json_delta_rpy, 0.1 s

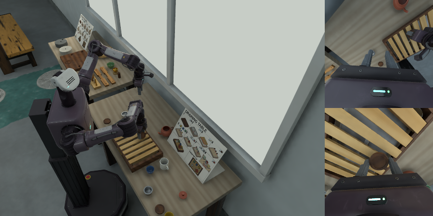R 441 81 91, 0 0 -100, 47 88 0, 57. L 465 295 314, 0 0 -100, -28 -96 0, 37. Base. Camera 436 -1081 1440, 10 72 -69, 99 -14 -1

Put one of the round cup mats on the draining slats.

{"right": {"grip": 0.45}}
